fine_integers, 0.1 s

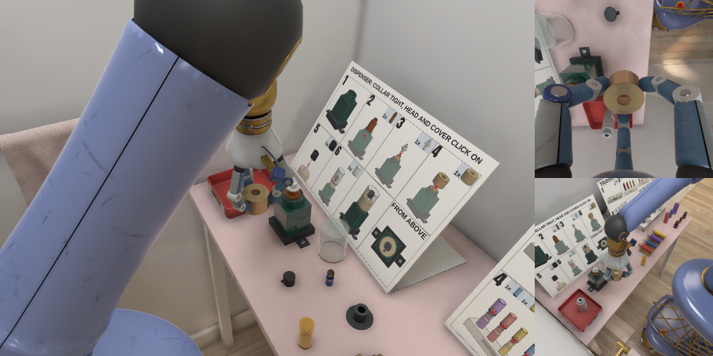R 379 301 161, 0 0 -100, -90 43 0, 41, tips 0 -29 145, 25 15 146, -24 14 145. Base. Camera 223 -201 641, 26 72 -64, 94 -34 -1
37863,30117,16076,-16754,26528,-29,4090,0,-2850,14543,2451,1512,14551,-2439,1385,14526,0,0,0

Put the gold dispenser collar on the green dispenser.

40294,31135,18978,-18759,25185,-38,2647,0,-195,13297,-835,-490,12525,743,-434,12591,7,9,0
